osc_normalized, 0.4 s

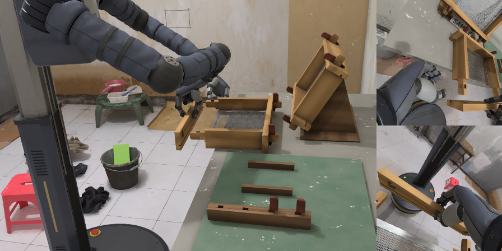R 383 5 870, 1 -1 -100, -98 18 -1, 10, tips 15 34 124, 23 60 125, 6 59 125, -10 43 56, -22 42 51. L 469 197 844, -24 -90 -37, -87 3 50, 24, tips 15 -27 124, 21 -67 125, 4 -66 125, -13 -67 122, -28 -69 109. Camera 472 -1287 1413, -7 91 -41, 100 4 -8

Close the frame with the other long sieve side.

[0.070, -0.010, -0.006, 0.000, 0.000, 0.014, 1.00, 0.000, 0.000, 0.000, 0.000, 0.000, 0.000, 0.000, 0.000, 0.000, 0.000, 0.000, 0.000, 0.000, 0.000, 0.000, 0.000, 0.000, 0.000, 0.000, 0.000, 0.000, 0.49, 0.000, 0.000, 0.000, 0.000, 0.000, 0.000, 0.000, 0.000, 0.000, 0.000, 0.000, 0.000, 0.000, 0.000, 0.000]
